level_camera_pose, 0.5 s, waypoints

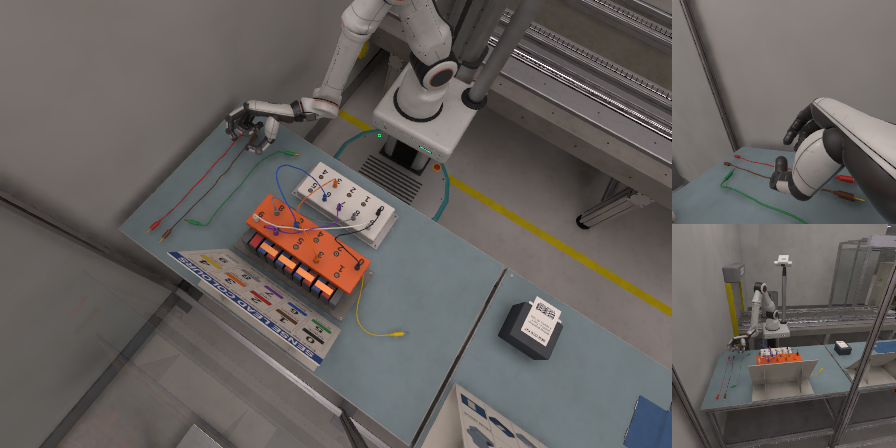R -240 992 615, -59 50 -63, -81 -39 44, 13, tips 25 42 154, 25 91 157, 9 62 105, -14 57 94, -30 55 85. Base. Camera 1113, 5 94 35, 100 -5 0
R440748404441550437419461544013t500500500i500500500m500500500r500500500l500500500 B500500500

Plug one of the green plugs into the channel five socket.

R452750410488552415408462490013m500501500r500500499
